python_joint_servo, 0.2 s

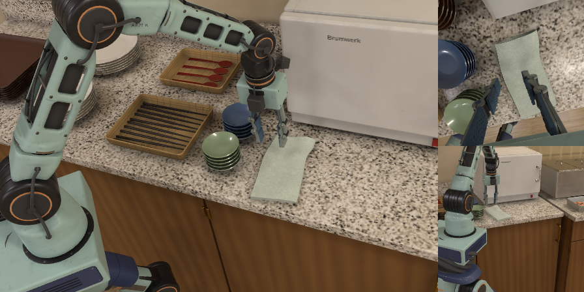R joints -2 32 10 98 -4 47 -33, 548 91 901, 5 4 -100, 71 -70 1, 46. Torso joints 313. Camera 262 -741 1734, 13 71 -69, 93 -33 -16
arm.servo_j([-0.028, 0.558, 0.169, 1.708, -0.076, 0.825, -0.572])
arm.gripper.move(0.046)
torso.move(0.313)

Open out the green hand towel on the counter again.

arm.servo_j([0.009, 0.521, 0.163, 1.783, -0.099, 0.829, -0.631])
